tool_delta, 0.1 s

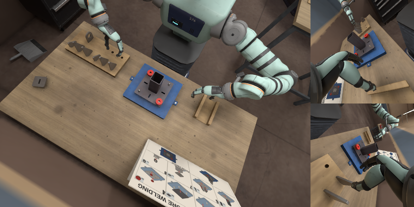R -124 555 421, -15 95 -27, 87 0 -49, 44, tips 13 11 104, 18 68 105, 3 68 105. L 286 572 224, 0 100 0, 99 0 -16, 70, tips 13 2 105, 18 -81 106, 3 -81 105. Base. Camera 690, 11 95 30, 99 -12 0

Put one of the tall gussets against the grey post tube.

R500500503500500500496t500503500i500497500m500497500 L500500500500500500501i500500500m500500500 B500500500
